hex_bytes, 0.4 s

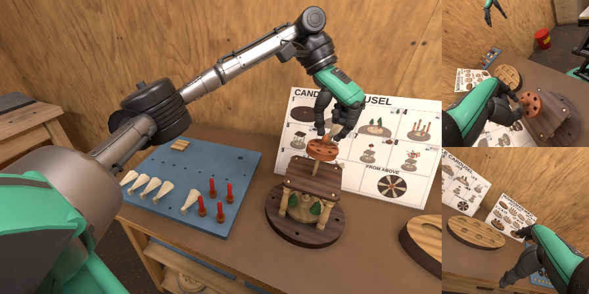R 540 177 -57, 15 97 20, 57 -25 78, 96, tips 15 -12 123, 21 106 124, 4 106 125, -13 107 122, -28 104 102. L 228 246 379, -1 100 0, -72 0 70, 8, tips 16 -30 124, 15 -63 125, 7 -43 72, -10 -40 65, -22 -40 58. Base. Head 36 32. Camera 509, -3 58 81, 100 5 0

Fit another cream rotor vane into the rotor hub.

80080080080080080000080080080080080080080080080080080080080080080087B8916A67FE8057D7EA580080080080080080080080180F800800800806809813800800800800800
